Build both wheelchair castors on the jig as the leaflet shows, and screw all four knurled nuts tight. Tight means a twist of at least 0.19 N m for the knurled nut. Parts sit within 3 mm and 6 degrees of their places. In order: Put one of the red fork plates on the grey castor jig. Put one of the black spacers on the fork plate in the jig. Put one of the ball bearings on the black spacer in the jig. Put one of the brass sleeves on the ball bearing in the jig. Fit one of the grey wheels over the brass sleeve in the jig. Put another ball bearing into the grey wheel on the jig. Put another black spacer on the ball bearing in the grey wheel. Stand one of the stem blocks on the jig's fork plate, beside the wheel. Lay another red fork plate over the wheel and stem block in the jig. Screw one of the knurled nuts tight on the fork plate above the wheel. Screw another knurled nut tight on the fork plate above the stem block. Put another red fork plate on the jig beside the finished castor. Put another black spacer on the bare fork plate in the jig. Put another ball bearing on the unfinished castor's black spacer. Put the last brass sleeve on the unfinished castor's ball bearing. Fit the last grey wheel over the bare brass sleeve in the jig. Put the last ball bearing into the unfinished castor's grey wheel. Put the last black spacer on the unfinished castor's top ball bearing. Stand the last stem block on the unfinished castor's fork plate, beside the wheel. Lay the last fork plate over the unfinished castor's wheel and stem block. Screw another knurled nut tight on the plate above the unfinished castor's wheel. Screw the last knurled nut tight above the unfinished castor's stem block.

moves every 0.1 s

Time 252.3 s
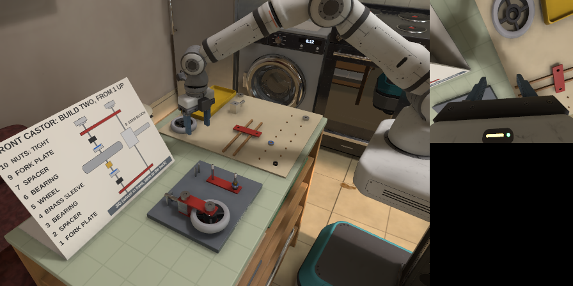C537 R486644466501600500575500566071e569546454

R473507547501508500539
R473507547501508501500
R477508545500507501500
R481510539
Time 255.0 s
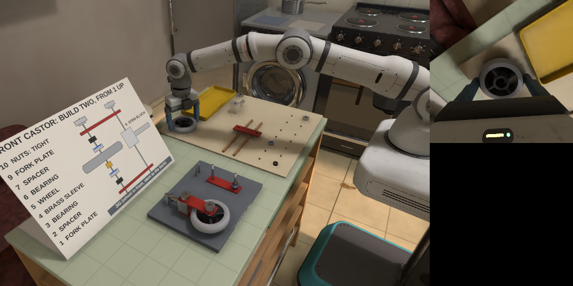C537 R472660495501600500582499557099e558579469

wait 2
R500488500
R500474500500498501500
R502457495500496501500
R507449487500494500500
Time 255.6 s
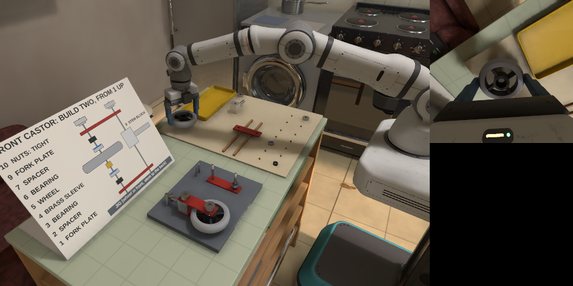C537 R472651494500600500581500559099e559573469

R514455473500492499500
R520468462500491500500
R525484452500492500500
R526493448500493500500
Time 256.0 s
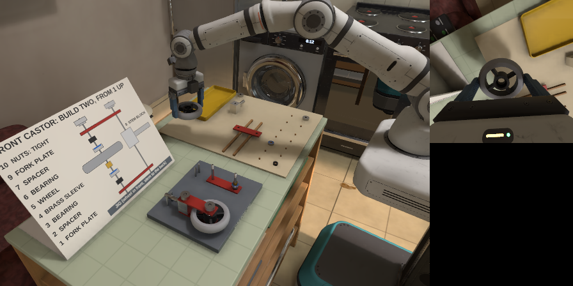C537 R479638480500600501574500568099e566552461

R526498447500493499500
R525498448499493499500
R525498448499493499500
R525498447500493500500
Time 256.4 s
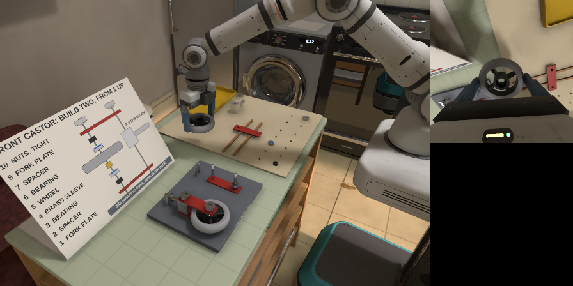C537 R490637459500600500567500575099e573539450

R527498447500494500500
R529497448500494500500
R529498450499493500500
R528498450499493499500
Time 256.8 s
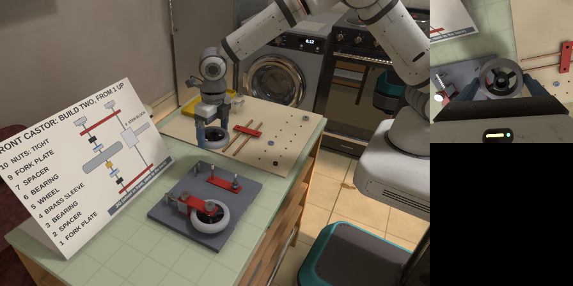C537 R501637438500600501559500580099e581530440

R526500449500493499500
R523501449500494500500
R521503454500495500500
R519505463
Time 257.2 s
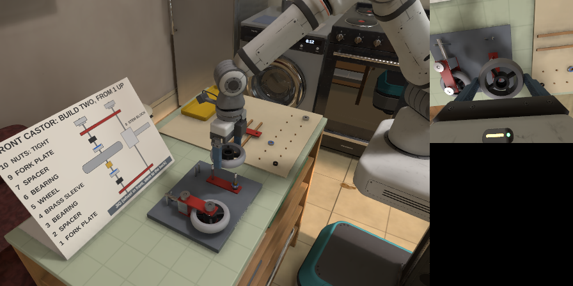C537 R511637418500600501552499585099e587526430

R514507474
R509507483499499500500
R504505492
hold
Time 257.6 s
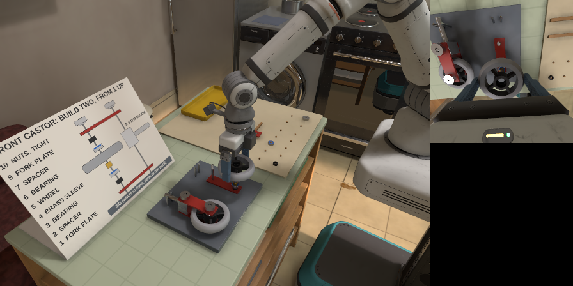C537 R515640410500600500551500586099e588525427

hold
R500499500
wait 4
R501503501
R501511502
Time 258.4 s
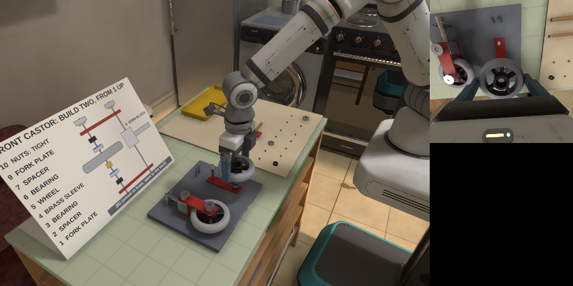C537 R515641410500600500551500586099e588525427

R501518502
R500521501
R500519500
R500517500
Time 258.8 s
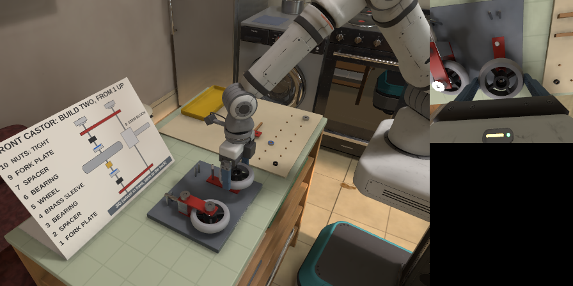C537 R516649410500600500551500586099e584529426

R500511500
hold
hold
hold
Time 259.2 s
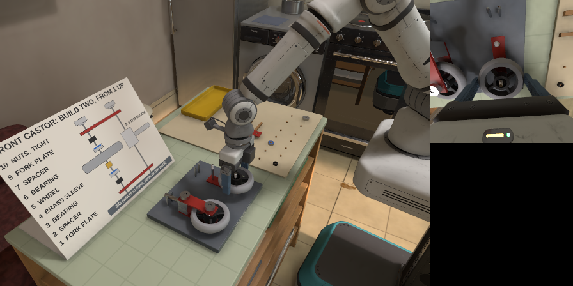C537 R516652410500600500551500586099e583530426

R500501500
R500503500
R500505500
R500505500
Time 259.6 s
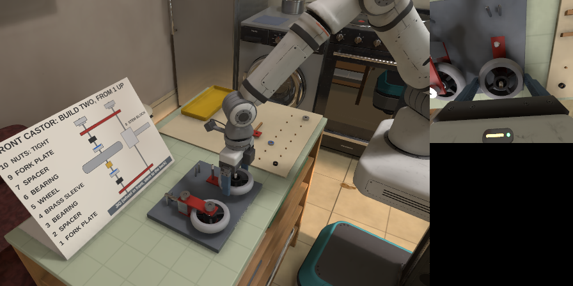C537 R516653410500600500551500586099e582531426

R500505500
R500505500
R500505500
hold
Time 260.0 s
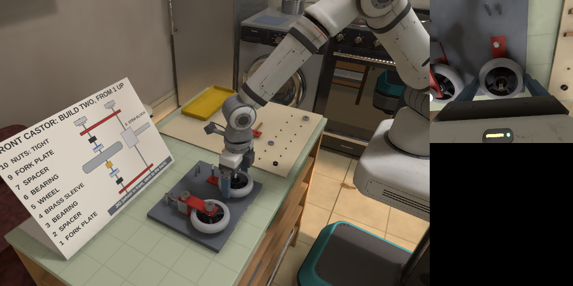C537 R515655410500600500551500586099e581532425

hold
hold
R500500500500500500514
hold
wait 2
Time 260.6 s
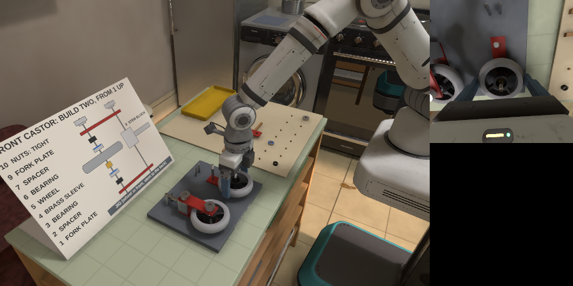C537 R515655410500600500551500586099e581532425

hold
hold
hold
hold
R500495500
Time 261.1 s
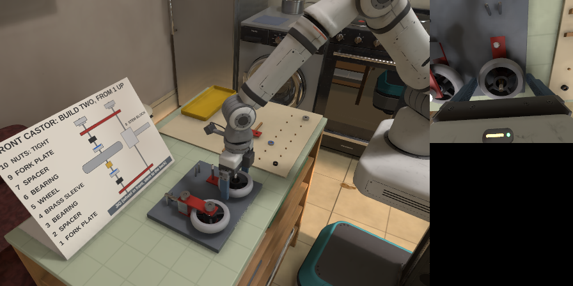C537 R515655410500600500551500586110e581532425

R501488500
R501479500
R500472499
R504469507
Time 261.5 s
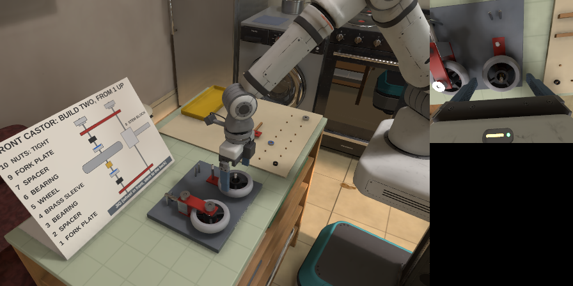C537 R515646410500600500551500586110e584528426

R514472524
R524482540
R528496548
R529505549501500500460
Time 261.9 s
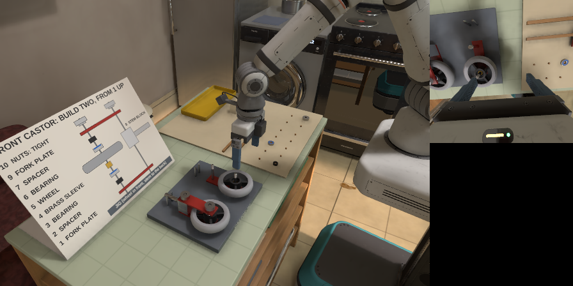C537 R525641426500600500551500586110e593520434

R528508550501500499460
R528506550500500499460
R528506549500500500460
R529507548501500500460
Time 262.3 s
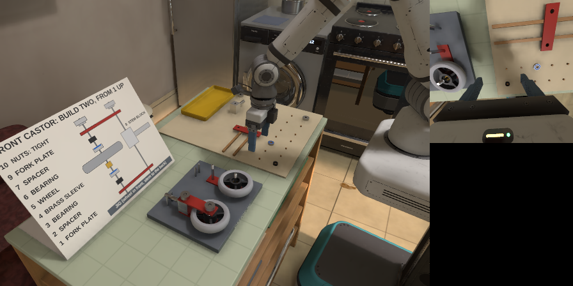C537 R536644447500600500551500586080e598517443

R530508547501500500460
R528510545500500500460
R524512540
R518512531
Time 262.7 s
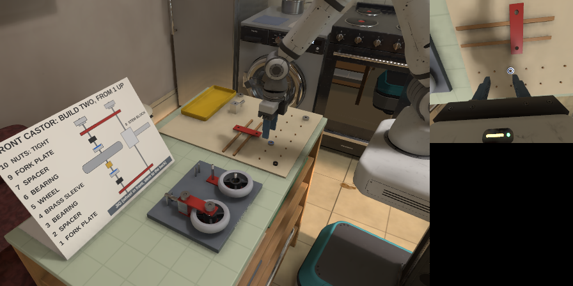C537 R547648464500600499551501586044e602515452

R513511520501500499500
R507507511
R503503505
hold
